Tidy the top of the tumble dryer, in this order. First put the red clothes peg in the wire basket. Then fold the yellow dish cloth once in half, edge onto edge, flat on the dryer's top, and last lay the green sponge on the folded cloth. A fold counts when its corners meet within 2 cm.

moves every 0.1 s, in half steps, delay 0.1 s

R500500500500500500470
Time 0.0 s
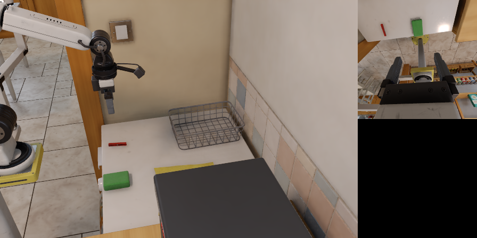C536 R442638462500600500519500402068

R498510510
R494524523500502500500
R490544541500504500500
R485562558500506500500
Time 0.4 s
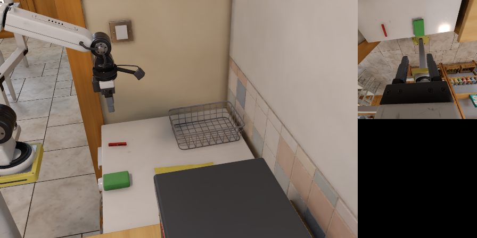C536 R441643466500600500517500402038

R483574570500506500500
R482578576500506500500
R482580576500508500500
R482580576502508500500
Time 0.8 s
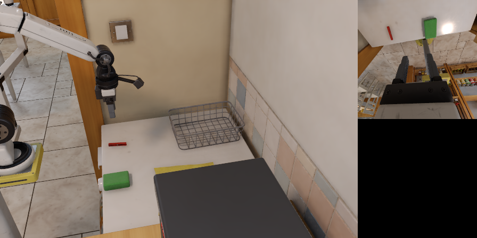C536 R438659482500600499513499401038

R482582576502506500500
R482582576502506500500
R483584572500506500500
R483586570500506500500
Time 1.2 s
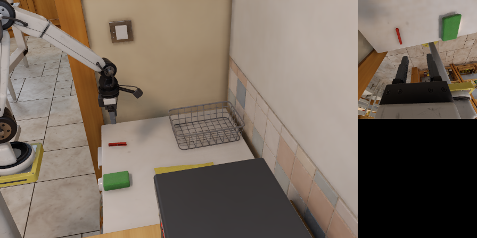C536 R435675496500600500508500400038

R484590564502506500500
R487594559502506498500
R491596547
R493594535500502500500
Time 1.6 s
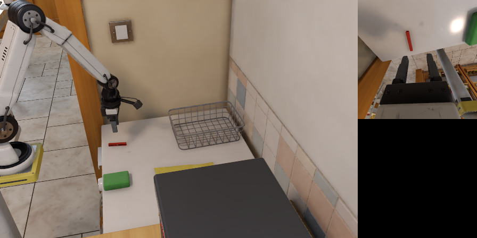C536 R431697510500600500504500400038

R495578521
R496556512
R499530504
R500512500
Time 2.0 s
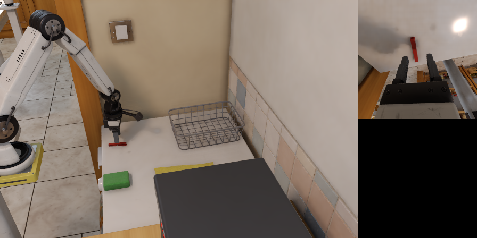C536 R431709513500600499504499400038

hold
R500500498500502500500
hold
hold
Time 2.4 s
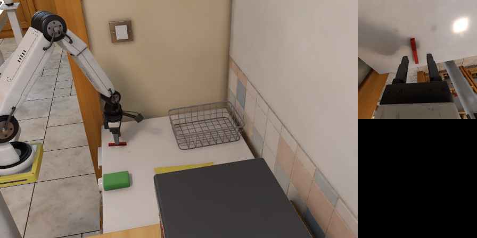C536 R431710513500600500503500400038

R495510505
R493522509
R493528509
R495530507
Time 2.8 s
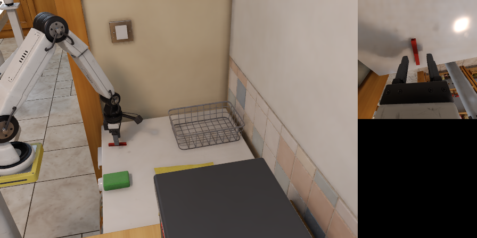C536 R430713514500600500503500400038

R495526503
R498520500
R500512500
hold
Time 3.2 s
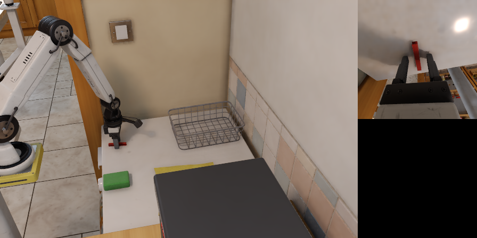C536 R429718515500600500503500400038

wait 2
R500500500500498500462
hold
R500500500500500500500
hold
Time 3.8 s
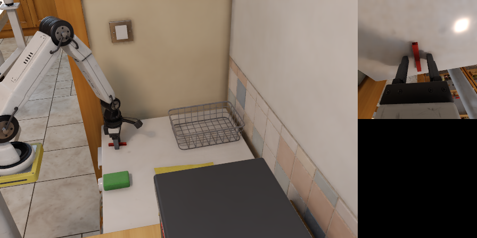C536 R429718515500600500504500400038

hold
hold
hold
hold
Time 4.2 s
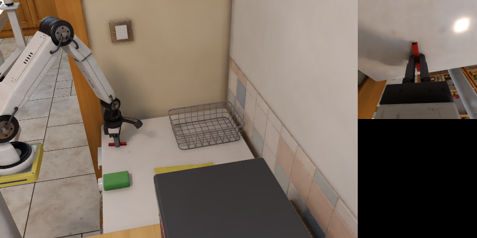C536 R429718515500600500503500400009

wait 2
R500478500
R502454500
R508428501
R518412501500500498500
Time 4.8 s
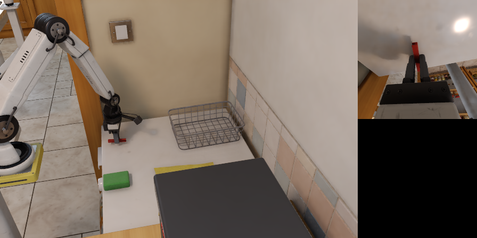C536 R430709515500600500503500400009

R540408504503500494500
R566416508505498493500
R589440512506498489500
R603466512506498487500
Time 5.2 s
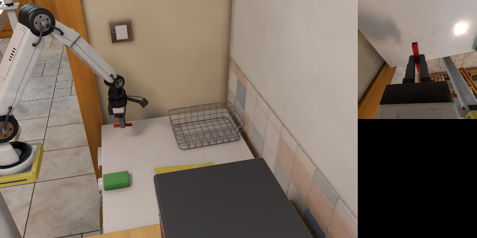C536 R440693516504600503504503400009

R611486513506498485500
R615494514506498485500
R615498514506498485500
R613498513506498485500
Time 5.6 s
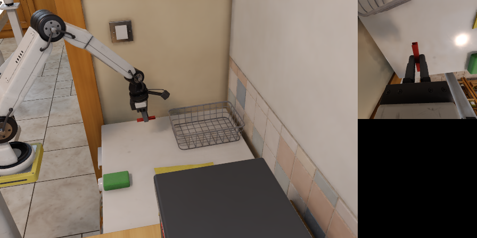C536 R463690518514599507506506400009

R613498513506498485500
R615498514506498485500
R615498514506498485500
R613498513506498485500
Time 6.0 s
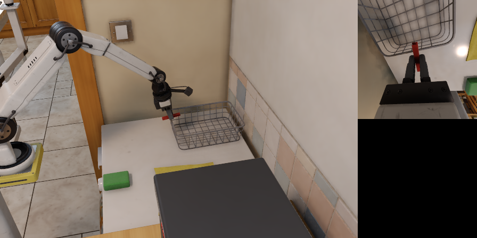C536 R488690521524596512508510401009

R613498513509498483500
R613498513509498483500
R607498512506500485500
R596498511504500486500
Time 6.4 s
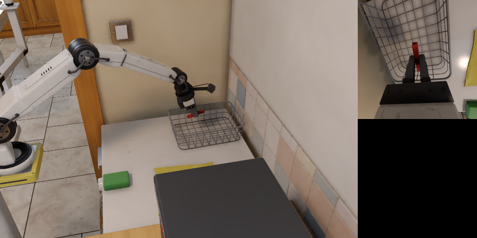C536 R514689524536592517511514402009

R573500509503498490500
R551500508503498492500
R528500504
hold
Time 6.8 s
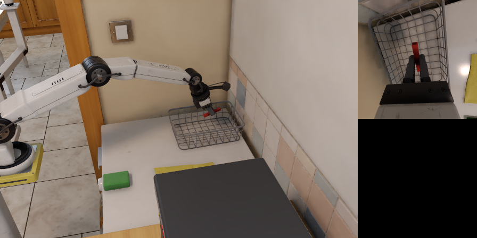C536 R526689525541589519513515402009

hold
hold
R502520502
R505544505
R504568503
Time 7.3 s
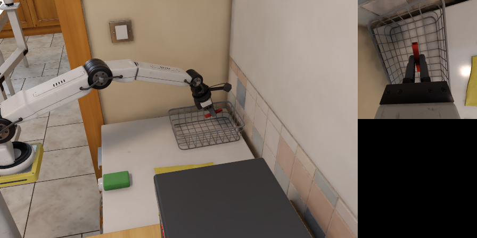C536 R526692525541589519513515402009

R502576502
R500574500
R500562500
R500546500
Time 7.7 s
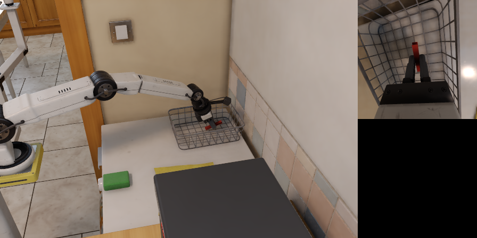C536 R527709526541589519513515402009

R500532500
R500516500
hold
hold
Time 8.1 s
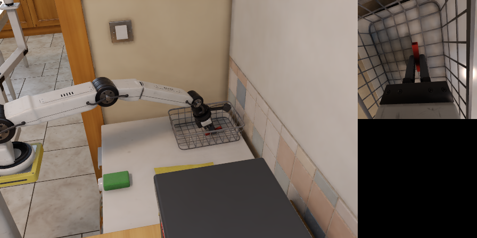C536 R527713526541589519513516402009

R500500500500500500515
hold
hold
hold
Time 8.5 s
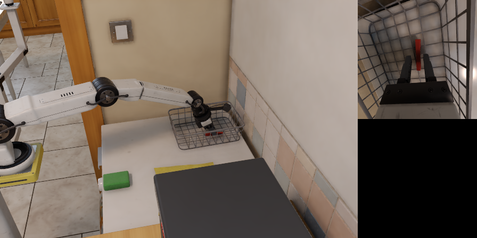C536 R527713526541589519513516402024

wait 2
R500480500
R500456500
R502426500
R498408498
